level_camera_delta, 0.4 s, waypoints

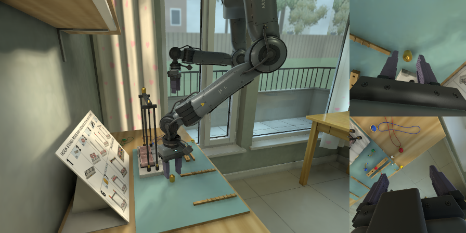R 4 165 1078, 0 100 0, 24 0 97, 94. L -17 420 605, 0 100 0, -86 0 -51, 42. Base. Camera 472, -1 30 96, 100 2 0

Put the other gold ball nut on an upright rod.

R500500500 L498525503500500500500 B500500500
